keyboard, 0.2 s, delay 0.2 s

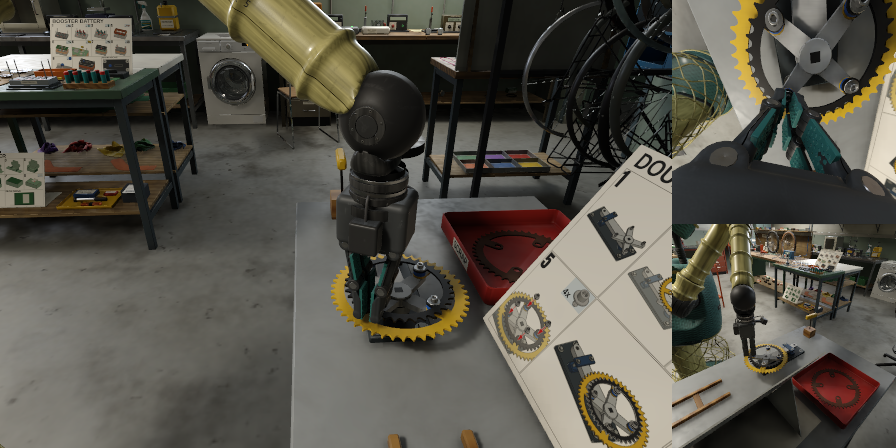R 47 347 434, 0 100 0, 92 0 -39, 8. Base. Camera 1312, 0 48 87, 100 0 0

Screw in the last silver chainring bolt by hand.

> a3 w3 e17 x2
